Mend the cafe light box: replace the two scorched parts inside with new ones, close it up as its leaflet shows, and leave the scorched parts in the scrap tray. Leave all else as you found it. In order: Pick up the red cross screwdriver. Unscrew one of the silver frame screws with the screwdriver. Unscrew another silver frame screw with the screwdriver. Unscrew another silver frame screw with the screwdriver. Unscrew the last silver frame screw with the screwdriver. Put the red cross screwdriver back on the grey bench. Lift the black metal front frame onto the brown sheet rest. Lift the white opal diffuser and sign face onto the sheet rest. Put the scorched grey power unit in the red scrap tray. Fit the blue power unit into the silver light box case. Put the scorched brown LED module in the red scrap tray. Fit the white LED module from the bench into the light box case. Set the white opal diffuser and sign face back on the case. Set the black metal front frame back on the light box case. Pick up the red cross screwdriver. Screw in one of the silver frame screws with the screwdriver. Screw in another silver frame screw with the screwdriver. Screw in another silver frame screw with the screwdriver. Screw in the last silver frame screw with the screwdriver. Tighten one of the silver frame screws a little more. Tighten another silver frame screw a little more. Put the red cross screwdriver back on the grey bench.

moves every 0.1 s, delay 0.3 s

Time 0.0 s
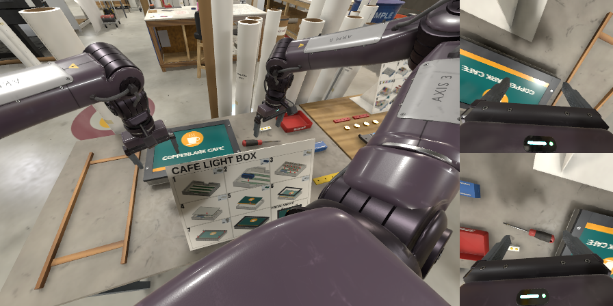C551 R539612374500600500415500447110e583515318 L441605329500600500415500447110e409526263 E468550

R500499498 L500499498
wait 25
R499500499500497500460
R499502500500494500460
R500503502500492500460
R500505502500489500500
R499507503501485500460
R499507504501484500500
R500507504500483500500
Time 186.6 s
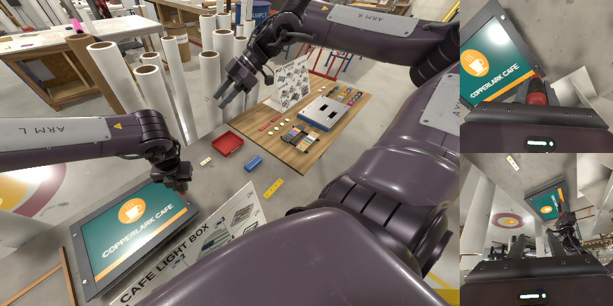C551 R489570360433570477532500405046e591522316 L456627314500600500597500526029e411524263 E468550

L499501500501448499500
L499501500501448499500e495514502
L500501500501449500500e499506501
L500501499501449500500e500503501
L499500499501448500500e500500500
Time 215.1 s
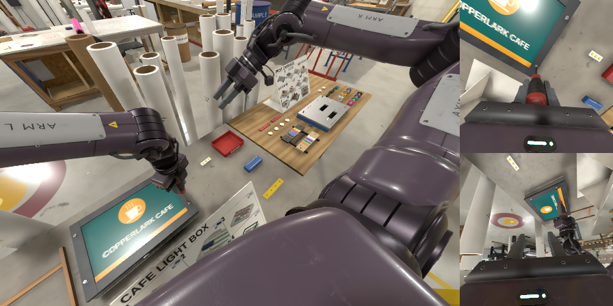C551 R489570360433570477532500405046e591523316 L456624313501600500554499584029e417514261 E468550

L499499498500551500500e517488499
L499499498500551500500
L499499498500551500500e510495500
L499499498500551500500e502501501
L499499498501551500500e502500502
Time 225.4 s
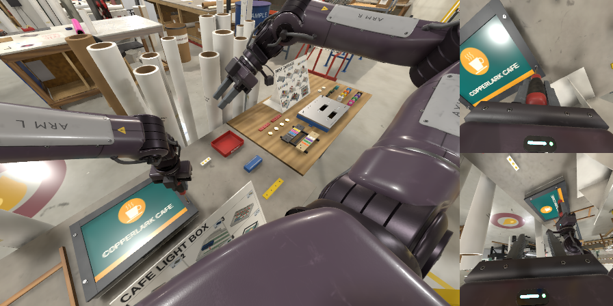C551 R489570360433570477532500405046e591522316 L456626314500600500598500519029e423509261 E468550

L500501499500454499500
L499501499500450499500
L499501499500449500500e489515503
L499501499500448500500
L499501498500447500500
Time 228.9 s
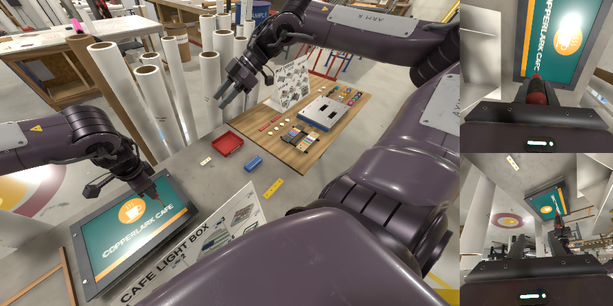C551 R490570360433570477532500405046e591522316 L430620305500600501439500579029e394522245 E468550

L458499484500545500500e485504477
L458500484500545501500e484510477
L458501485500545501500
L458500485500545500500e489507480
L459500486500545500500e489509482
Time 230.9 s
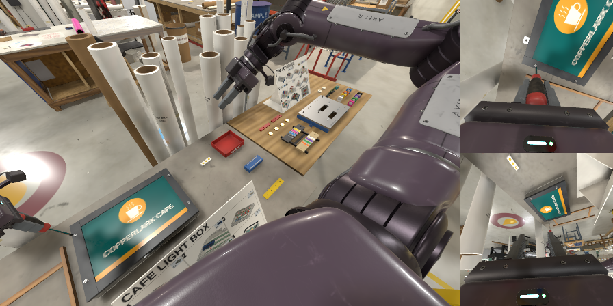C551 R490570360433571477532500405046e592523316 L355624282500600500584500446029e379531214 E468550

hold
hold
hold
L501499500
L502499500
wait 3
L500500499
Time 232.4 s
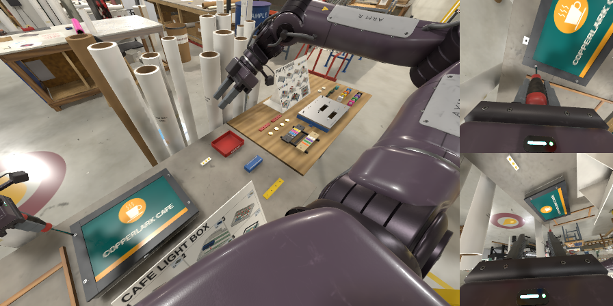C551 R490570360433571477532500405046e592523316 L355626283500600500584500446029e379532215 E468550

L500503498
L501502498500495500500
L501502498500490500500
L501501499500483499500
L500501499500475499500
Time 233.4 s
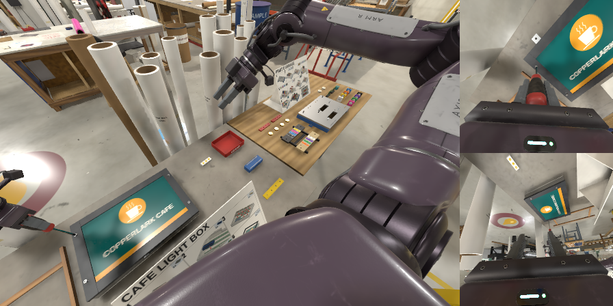C551 R490570360433570477532500405046e592523316 L355627283500600500600500508029e378535215 E468550

L500501499500446499500
L500500499500446500500
L501500499500445500500e500503502
L501500499500445500500e501498504
L500500499500446500500
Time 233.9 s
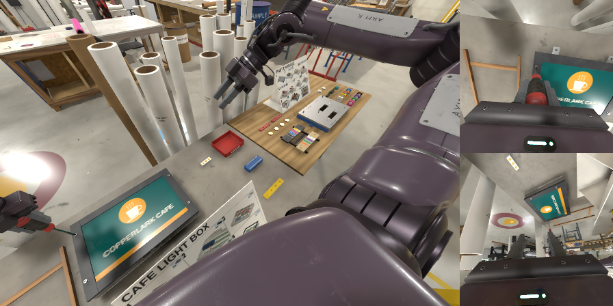C551 R490570360433571477532500405046e592523316 L355627283500600500554500584029e377540214 E468550

L500500499500447500500e500500504
L500500498501446500500e501498503
L500500499501446500500
L500500499500446500500e501500504
L500500499500446500500
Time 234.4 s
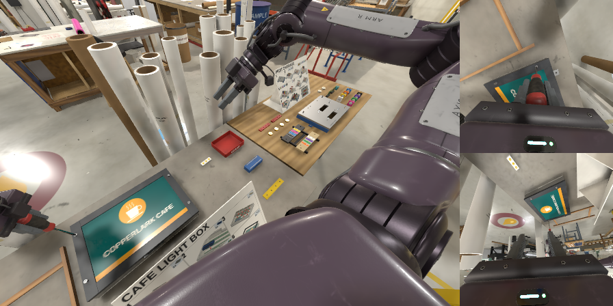C551 R490570360433570477532500405046e592523316 L355627283500600500455500589029e377539214 E468550

L500500499500446500500e499503503
L499500498500446500500e500499503
L499500498501445500500
L500500498500446500500e500502501
L500500498500447500500e501497503
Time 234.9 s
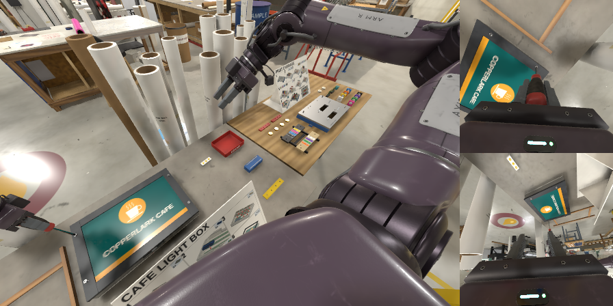C551 R490570360433570477532500405046e592522316 L355628283500600500400501497029e376540214 E468550

L500500498500451500500
L501500498500456501500
L501500498500463501500
L500500498500471500500
L500500498500479500500e501500505
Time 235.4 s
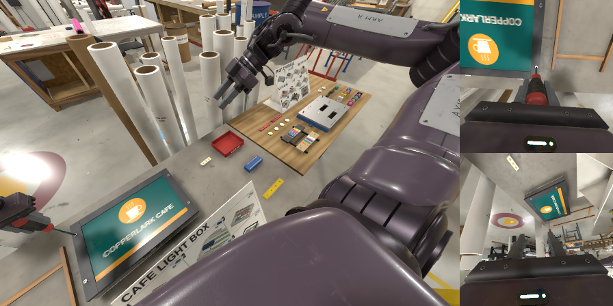C551 R490570360433570477532500405046e592523316 L355627282500600501436501423029e376541213 E468550

L500500498500486500500
hold
hold
hold
L500498499
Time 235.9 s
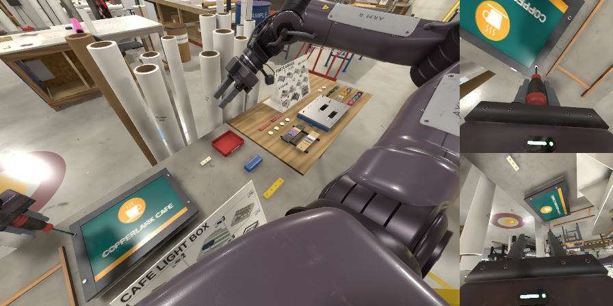C551 R490569360433570477532500405046e592522316 L355627282500600501467501406029e376541212 E468550

L500496499e501495507
L500494499
L501493499e502493506
L502495498500504500500
L501497499500509500500
L501500499500516500500
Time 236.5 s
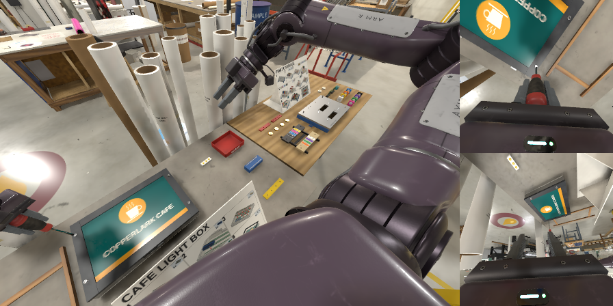C551 R490570360433571477532500405046e592522316 L355625282500600501467501406029e377539213 E468550

L500500499500524500500
L500499499500532501500
L500499500500538501500e502493506
L501499500500545500500
L501499499500549500500
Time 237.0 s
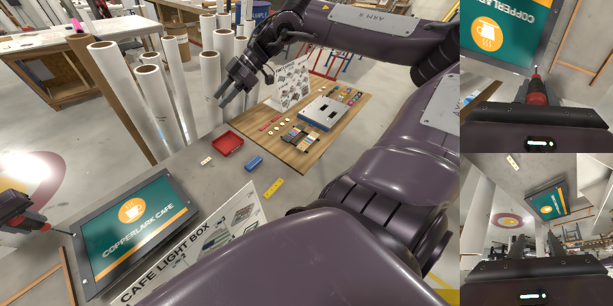C551 R490569360433571477532500405046e592522316 L355625282500600500434500425029e377537213 E468550

L501499499500551500500
L501498499500551500500
L501499499500551501500
L501499499501551501500e503492505
L501499499501551500500
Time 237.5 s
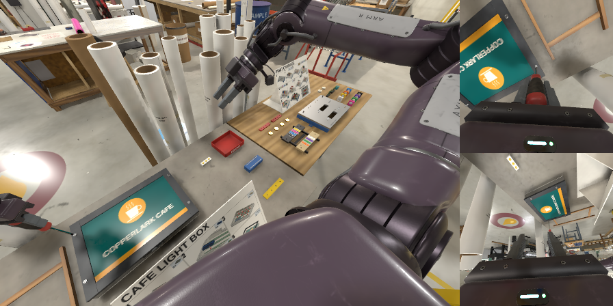C551 R490570360433570477532500405046e592522316 L355625282500600500401500517029e378535214 E468550

L501498499500551500500
L501499499500552501500e500500506
L501499499500552501500
L501500498500551500500e500501504
L501499499500551500500e500503504
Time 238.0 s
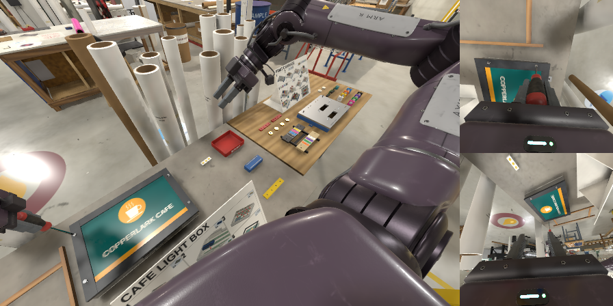C551 R490570360433570477532500405046e592523316 L355625283500600501459499591029e378532215 E468550

L501499499500551500500
L501499499500551500500e500501504
L501499499501552500500
L501499498500552500500e500501503
L501499498500551501500
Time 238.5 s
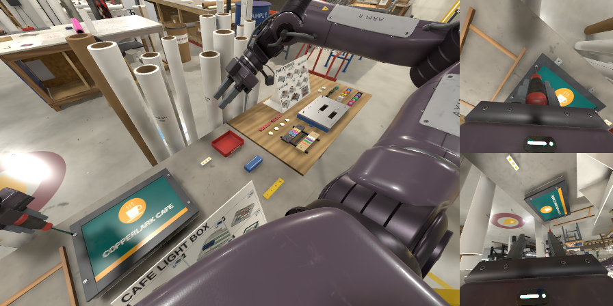C551 R490570360433570477532500405046e592523316 L355625283500600500544500590029e379532215 E468550

L501500498500550500500e500502503
L501499499500547500500
L500499498500542500500
L500498499501535500500
L501499498500528500500e500503502
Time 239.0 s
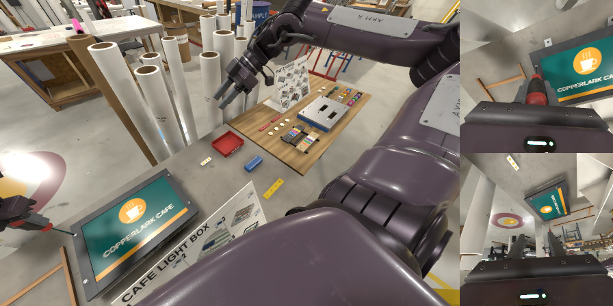C551 R490570360433570477532500405046e592523316 L355626283500600500599500516029e378532215 E468550

L501499499500520500500
L501499499500512500500
L501499499500506500500
Le500504503
hold
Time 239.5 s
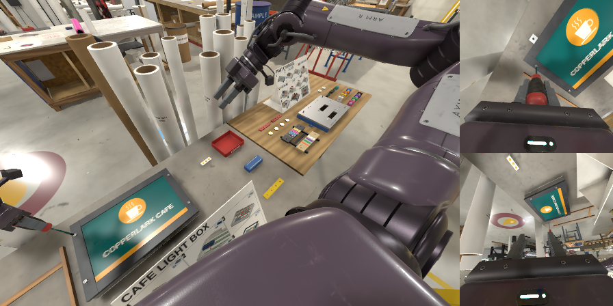C551 R490570360433571477532500405046e592523316 L355625283500600500595500469029e379532215 E468550

hold
hold
L501500499
L501501499
L501502500
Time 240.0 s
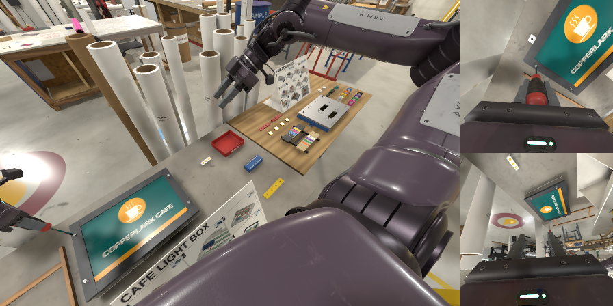C551 R490569360433571477532500405046e592522316 L355625283500600500594500467029e378532215 E468550

L501503500
L501502499
L500501498
L501501498
L501501499501496500500
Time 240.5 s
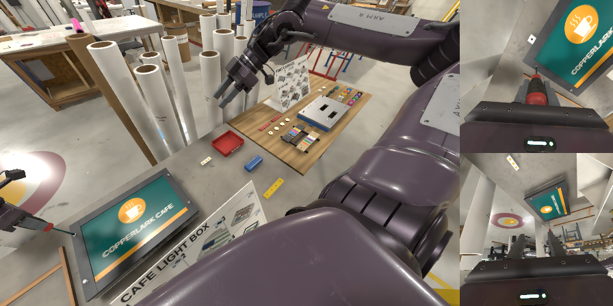C551 R490569360433571477532500405046e592522316 L355626283500600500595500467029e378533215 E468550

L501500499500491500500
L501500499500483500500
L501500499500476500500
L501500499501468500500
L501500499501461499500
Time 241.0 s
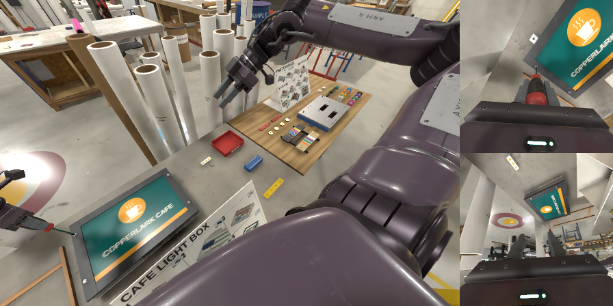C551 R490569360433570477532500405046e592522316 L355627283500600500598500481029e378534215 E468550

L500500499501455499500
L501500499500451499500e499505504
L501500500500450500500
L501500500500449500500
L500500499501448499500
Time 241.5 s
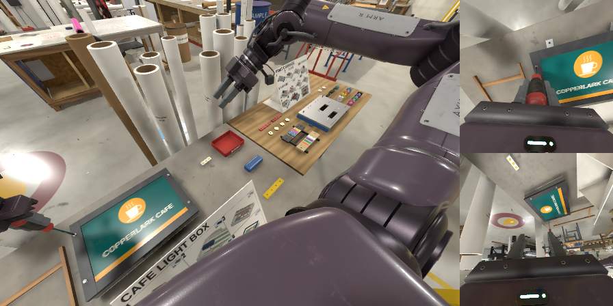C551 R490569360433571477532500405046e592522316 L355627283500600500584500555029e377537214 E468550

L500500499501448499500e500502502
L500500499501449500500e501497505
L501500500500449500500
L500500500500448500500e500502504
L500500499500448500500e501499503
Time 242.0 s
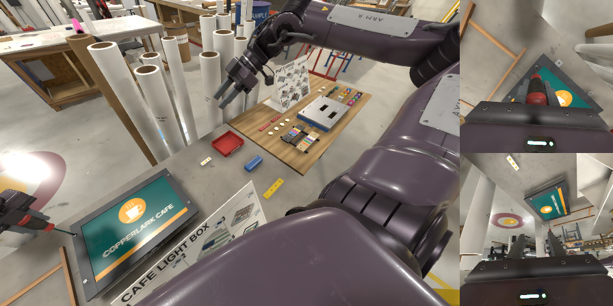C551 R490570360433570477532500405046e592523316 L355627283500600500502500600029e377539214 E468550

L500500499501449500500
L500500499501449500500e500501502
L500500499501449500500
L500500499501448500500e500501502
L500500499500448500500e501497503
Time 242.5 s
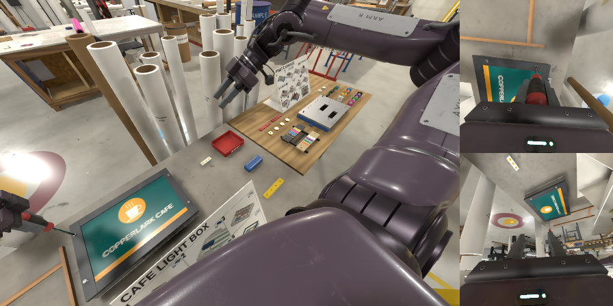C551 R490569360433570477532500405046e591522316 L355627283500600500418500557029e377539214 E468550

L500499499500449500500
L500499499500449500500e500503502
L500499498501449500500e501499502
L501499498501452500500
L501500499500458501500e500502503
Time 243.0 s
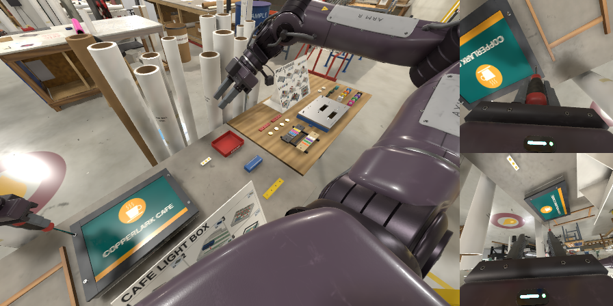C551 R490570360433570477532500405046e592522316 L355627283500600500407500463029e377540214 E468550

L501500499500465500500
L500500498500472500500
L500500498500480500500
L501500498500488500500
L501500498500494500500
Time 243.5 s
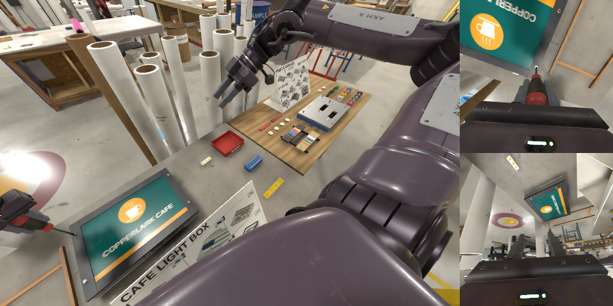C551 R490569360433570477532500405046e591522316 L355626283500600500456500410029e376540213 E468550

hold
hold
L501498499
L500496499
L500493499e501494505
L501492499500501501500
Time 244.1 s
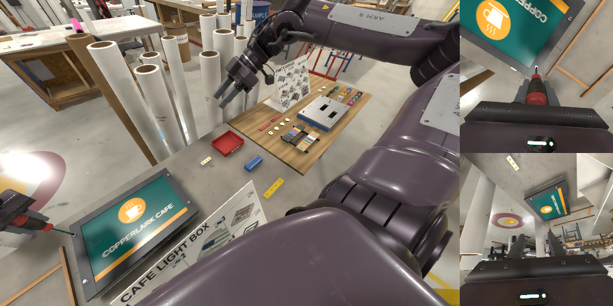C551 R490569360433570477532500405046e592522316 L355626282500600501467501405029e376541213 E468550

L501495499500505501500e502491505
L501498499500509500500
L501498500500516500500
L500499499500524500500
L500499498500532500500
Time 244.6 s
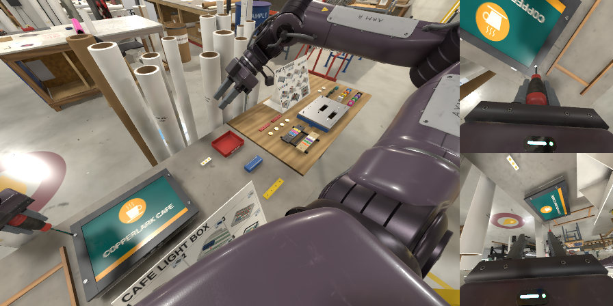C551 R490570360433570477532500405046e592523316 L355625283500600500457500409029e377538213 E468550

L501499498500538500500e502493505
L501499499500544500500
L500498500500549500500
L501499500501551500500
L501499500501551501500
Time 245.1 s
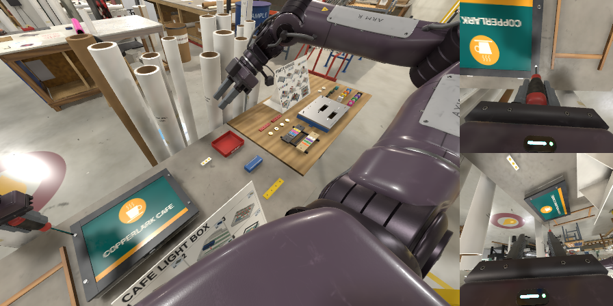C551 R490570360433571477532500405046e592523316 L355625282500600500413500450029e377536214 E468550

L501499499500551501500
L501499499500552500500e504492508
L501499499500552500500
L501499499500551501500
L501499499500551501500e500503503
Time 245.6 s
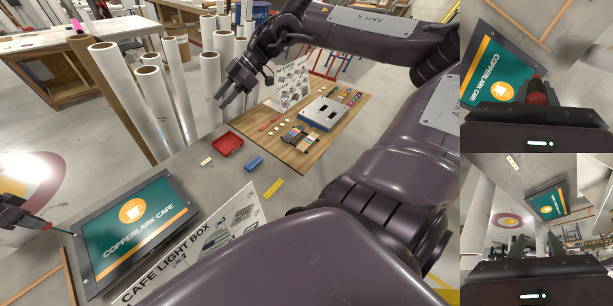C551 R490570360433571477532500405046e592523316 L355625283500600501411500545029e378532215 E468550

L501499499500551500500
L501499498500551500500e499502503
L501498499501552500500
L501500498500551500500e500501503
L501499499500551500500
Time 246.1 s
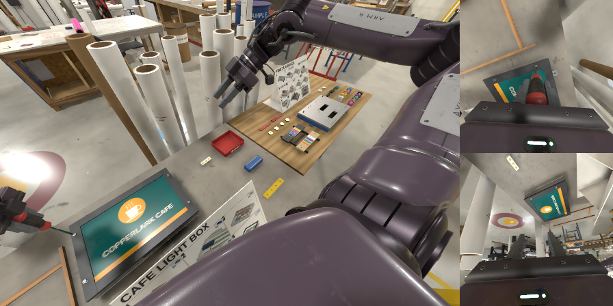C551 R490569360433570477532500405046e592522316 L355624283500600500487500599029e379532215 E468550

L501499499500551500500
L501498499501551500500e500502503
L501499498501552500500
L500499497500551501500e500503503
L501499498500547501500
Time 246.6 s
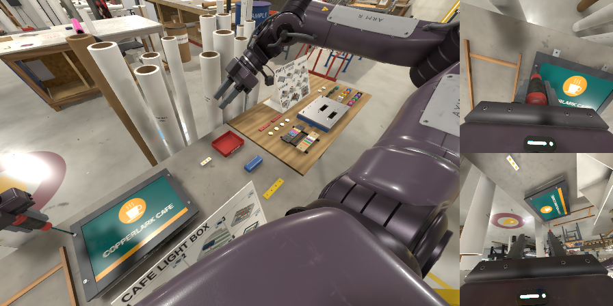C551 R490570360433570477532500405046e592522316 L355624283501600501581499558029e379531215 E468550

L501500498500542500500
L501499499500535500500
L501499499500528500500e499503504
L501499499500520500500
L500499498500512500500
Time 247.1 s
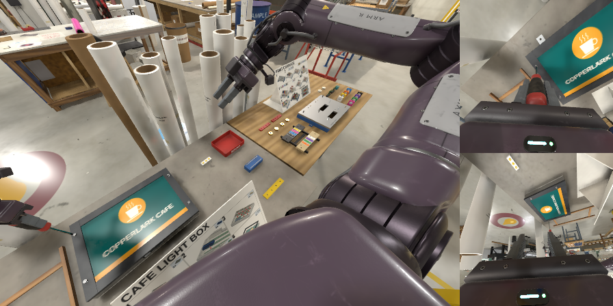C551 R490569360433571477532500405046e592522316 L355624283500600500599500483029e379531215 E468550

L500499499500506500500
L501499499
hold
hold
L501500498
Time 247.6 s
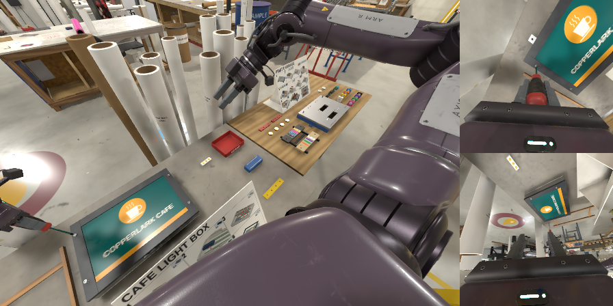C551 R490570360433571477532500405046e592523316 L355625283500600500594500467029e379532215 E468550

L501501498
L501502499
L501503499
L501503499
L501503499
L501502499
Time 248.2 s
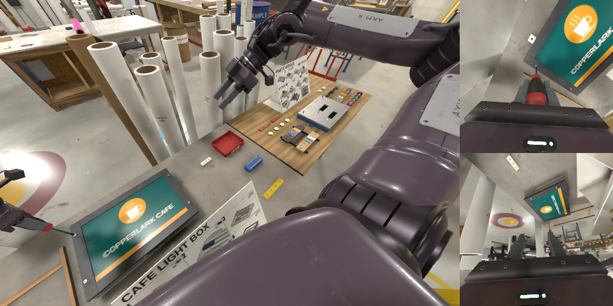C551 R490570360433570477532500405046e592523316 L356626283500600500594500467029e378532215 E468550

L501502499
L501501499500496500500
L501501499500491500500
L501501499501483499500
L500502499501476499500
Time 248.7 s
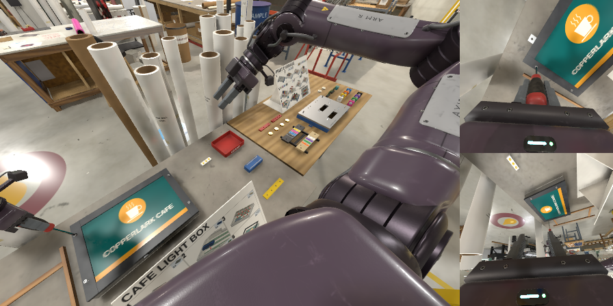C551 R490570360433570477532500405046e592523316 L355627283500600500595500470029e378533216 E468550

L500501499501468499500
L500501499500461499500
L501501500500455500500
L501501500501450500500
L501502499501448500500
